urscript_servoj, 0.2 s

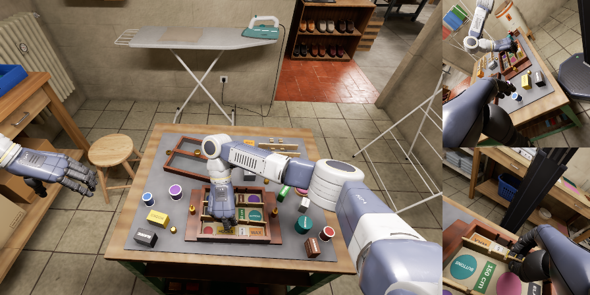R joints 8 60 -84 56 92 -108 -118, 386 -63 61, -9 -17 -98, -99 15 6, 0, tips 14 39 124, 24 54 125, 6 55 125, -10 43 56, -22 42 51. L joints 70 68 -68 75 101 -104 -86, 430 364 211, 0 0 -100, 3 100 0, 96, tips 15 12 123, 21 -106 124, 4 -106 125, -13 -107 122, -28 -104 102. Torso joints 677. Base. Camera 113 -4 697, 67 -6 -74, -9 -100 0
servoj([0.1445, 1.0552, -1.4677, 0.9761, 1.6004, -1.8794, -2.0516]) # right
rq_move(255) # right
set_thumb([0.014, 0.039, 0.124]) # right
set_index([0.024, 0.054, 0.125]) # right
set_middle([0.006, 0.055, 0.125]) # right
set_ring([-0.010, 0.043, 0.056]) # right
set_little([-0.022, 0.042, 0.051]) # right
servoj([1.2300, 1.1923, -1.1860, 1.3052, 1.7565, -1.8126, -1.4947]) # left
rq_move(0) # left
set_thumb([0.015, 0.012, 0.123]) # left
set_index([0.021, -0.106, 0.124]) # left
set_middle([0.004, -0.106, 0.125]) # left
set_ring([-0.013, -0.107, 0.122]) # left
set_little([-0.028, -0.104, 0.102]) # left
set_torso([0.677])
set_base([0.000, 0.000, 0.0000])

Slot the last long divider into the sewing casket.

servoj([0.1424, 1.0530, -1.4682, 0.9686, 1.5983, -1.8796, -2.0447]) # right
set_thumb([0.018, 0.053, 0.119]) # right
set_index([0.022, 0.048, 0.123]) # right
set_middle([0.005, 0.048, 0.121]) # right
set_ring([-0.010, 0.044, 0.055]) # right
set_little([-0.021, 0.041, 0.051]) # right
set_base([0.000, 0.000, -0.0002])
